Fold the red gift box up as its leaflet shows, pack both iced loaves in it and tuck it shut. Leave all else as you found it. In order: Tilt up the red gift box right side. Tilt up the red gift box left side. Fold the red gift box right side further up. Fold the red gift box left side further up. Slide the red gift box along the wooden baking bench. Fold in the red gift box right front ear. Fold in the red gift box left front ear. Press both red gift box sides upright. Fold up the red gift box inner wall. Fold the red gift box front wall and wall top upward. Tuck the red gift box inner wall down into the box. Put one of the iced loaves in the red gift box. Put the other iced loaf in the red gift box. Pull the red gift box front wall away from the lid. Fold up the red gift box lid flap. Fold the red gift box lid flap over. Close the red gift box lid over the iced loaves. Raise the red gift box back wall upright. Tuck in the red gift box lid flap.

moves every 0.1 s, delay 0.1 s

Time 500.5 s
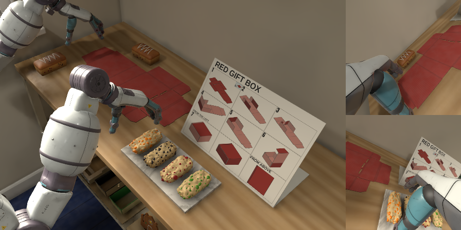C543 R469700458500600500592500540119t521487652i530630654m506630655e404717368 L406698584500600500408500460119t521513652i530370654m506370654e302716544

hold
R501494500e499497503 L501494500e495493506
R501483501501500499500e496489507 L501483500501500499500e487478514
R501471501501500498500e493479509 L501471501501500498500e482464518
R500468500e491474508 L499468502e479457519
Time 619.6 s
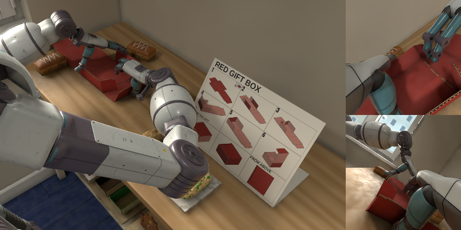C543 R453720539461582543446442561088t521503653i530612655m506612654e505676392 L422721569499600499421498439119t518545629i538323619m506310625e303692504

R496493505e499500504 Lm501503504
R497491505501500501500e499501503 Lm502504504
R496489505502500502500t501503500e499501502
R496487505503500502500t500504500
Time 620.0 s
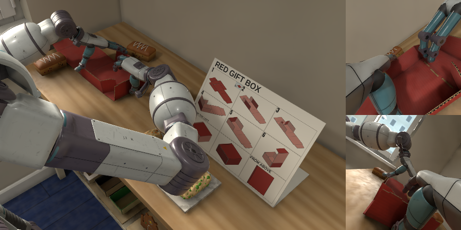C543 R451717541461581543446442561090t521501653i530612655m506612654e505675394 L422721569499600499421498439119t518545629i538323619m506311626e303692504

R495487506503499502500t500505500
R495489506503500503500t500507501
R497493505503500503500
R498497502t501509501
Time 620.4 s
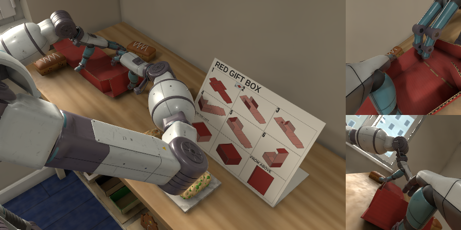C543 R450713543458578546448438559092t521499653i530612655m506612654e505676395 L422721569499600499421499439119t518545629i538323619m507311626e302692504

Rt501510501 L501504500
Rt501510501
Rt501510501
hold
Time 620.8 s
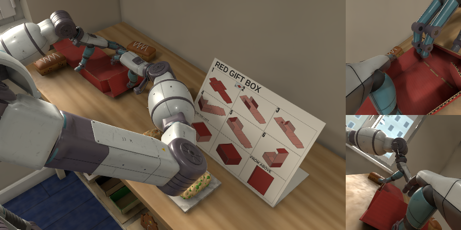C543 R450712543458578547448437558089t521503653i530612655m506612654e504677394 L422721569499600499421499439119t518545629i538323619m507311627e302692504

Rt501509500
R500502501500500500500
R505506495499500499500
R510510489497500498500t501505500 L501503500
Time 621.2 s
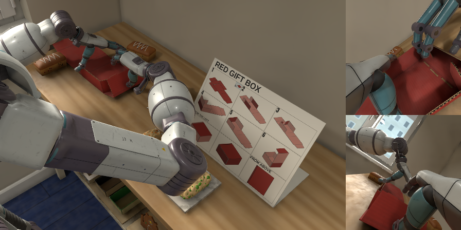C543 R450712543458578546448437558084t522508653i530612655m506612654e504676395 L422721569499600499421499439119t518545629i538323619m507311627e302692504

R512515486497500497500t500502500 L500501499499500501500
R511517488497500497500t500499500 L500498498498500503500
R508516492t500498500e502499495 L500497498497500504500m499499499
R504511496t500495500 L500497499497500503500m499498498
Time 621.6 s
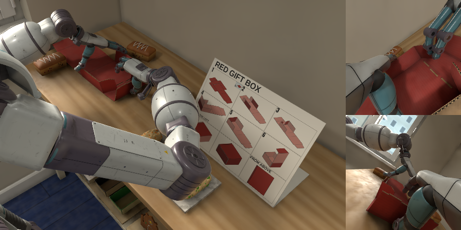C543 R454719537461582543445442561081t522510653i530612655m506612654e506676391 L422720568497600498421496439119t519545629i538323619m507311627e303692504

R501506499t500495500 L499499500498500502500m498497498
Li499500500
L500502500500500500500m500500501
L500504500501500499500m501502502
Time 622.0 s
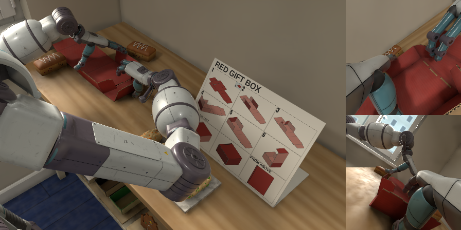C543 R455721537462582543445442561086t522505653i530612655m506612654e506676390 L422719568495600496421494439119t519545629i537322619m505308624e304691506

Rt500499500 L500505500m501501501
L500504500501500499500i501500500m502495493
Lm502495493
Lm502495493
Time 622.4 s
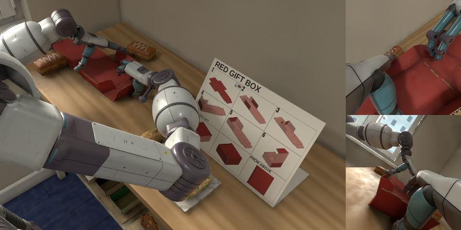C543 R455721537462582543445442561087t522505653i530612655m506612654e506676390 L422720568497600498421496439119t519545629i537323619m506307623e303691505

L500503501m500497496
Lm499499498
Lm499501500
Lm499504504
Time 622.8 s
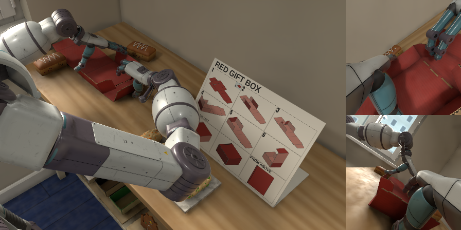C543 R455721537462582543445442561087t522505653i530612655m506612654e506676390 L422721568496600497421495439119t519545629i538322619m507305620e303691505

L500501500499500500500m500504505
Rt499499500 L500498500498500502500
L499495499497500504500m500505506
L498494498496500504500m499507509
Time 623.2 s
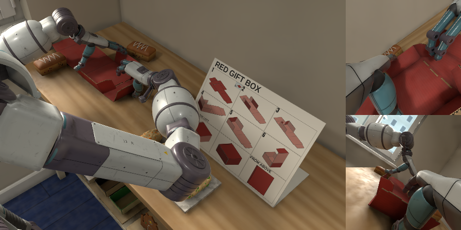C543 R455721537462582543445442561087t522505653i530612655m506612654e506676390 L422720568494600495421493439119t519545629i538322619m507308622e304691506

L497495498496500503500m499507509
Lm499507509
L499501499499500502500m499508509
Lm499504504
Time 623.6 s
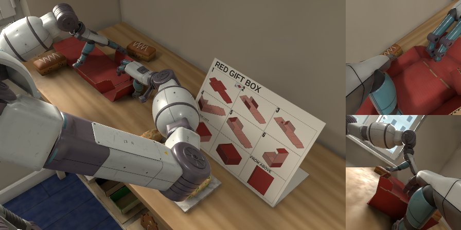C543 R455721537462582543445442561087t521505653i530612655m506612654e506676390 L421718567492599492421489439119t519545629i538323619m506310626e305689508

Lm500497496
Lt493497504m501495493
Rt501498500 Lt490493507m501495493
Lt490493507i499502502m501496494
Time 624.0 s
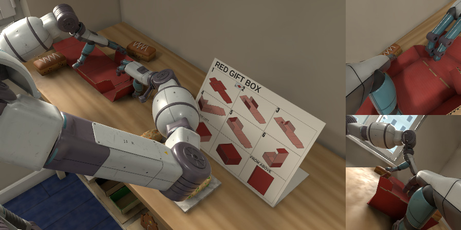C543 R455721537462582543445442561087t521505653i530612655m506612654e506676390 L421718567491599492422488439119t515543632i538322618m506307621e305690508

Lt489494504m500502502
Lt489495502i500501501m500505506
Lt489495501i500499499m500505507
Lt493495501m500505506
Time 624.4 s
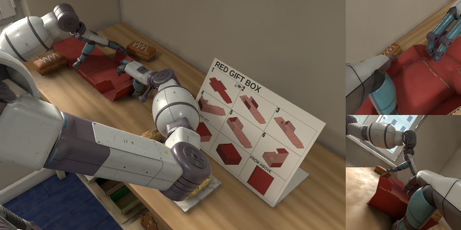C543 R455720537462582543445442561087t521504653i530612655m506612654e506676390 L421718567490599492422487439119t501535637i537324620m507308622e306689508

Lt496496502m499507509
Lm499509511
Rt500498499 Lm499509511
L499502500i501500500m500510510
